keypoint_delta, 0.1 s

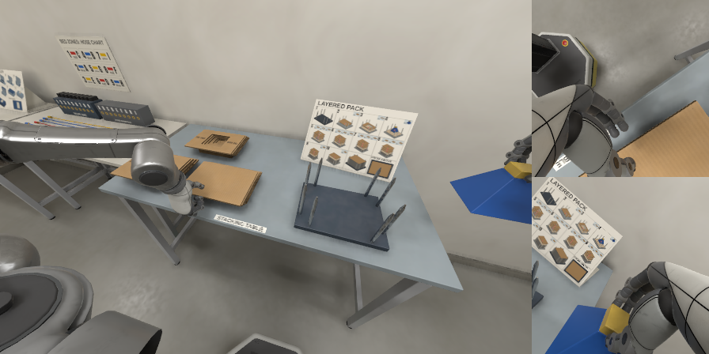R 564 241 301, 4 99 10, 30 -11 95, 32, tips 14 26 134, 26 74 135, 8 74 136, -11 46 60. L -223 437 404, 24 58 78, 16 -82 55, 37, tips 14 -24 134, 26 -77 135, 7 -77 135, -11 -44 71. Base. Head 14 41. Camera 552, 0 66 75, 100 0 0

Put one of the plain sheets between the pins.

R500499500504498514495501487t503529491i498485496m498487495r500499501 L503524512499507495502493505t501496500i500505500m500505500r500500499 B500500500 E499500
